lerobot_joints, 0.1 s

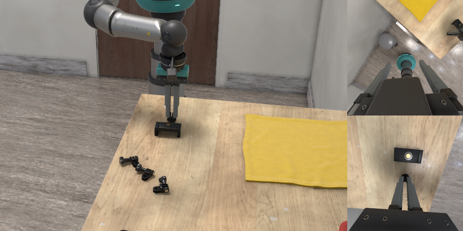R joints 59 50 -56 76 69 -94 -117, 467 -324 910, 0 0 -100, -69 -72 0, 9. L joints 102 11 -69 80 -82 115 -107, 400 -15 1182, 0 0 -100, 0 -100 0, 80. Torso joints 280. Camera 1574 -1158 1665, -70 53 -48, 60 80 2
{"right_j1.pos": 59.0, "right_j2.pos": 49.8, "right_j3.pos": -55.6, "right_j4.pos": 75.6, "right_j5.pos": 68.7, "right_j6.pos": -94.1, "right_j7.pos": -117.3, "right_grip.pos": 11, "left_j1.pos": 102.1, "left_j2.pos": 10.8, "left_j3.pos": -68.8, "left_j4.pos": 79.6, "left_j5.pos": -81.7, "left_j6.pos": 114.9, "left_j7.pos": -107.1, "left_grip.pos": 100, "t1.pos": 280.0}

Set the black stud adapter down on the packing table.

{"right_j1.pos": 58.7, "right_j2.pos": 49.9, "right_j3.pos": -55.7, "right_j4.pos": 75.6, "right_j5.pos": 68.6, "right_j6.pos": -93.8, "right_j7.pos": -117.3, "right_grip.pos": 0, "left_j1.pos": 102.1, "left_j2.pos": 10.8, "left_j3.pos": -68.8, "left_j4.pos": 79.6, "left_j5.pos": -81.7, "left_j6.pos": 114.9, "left_j7.pos": -107.1, "left_grip.pos": 100, "t1.pos": 280.1}
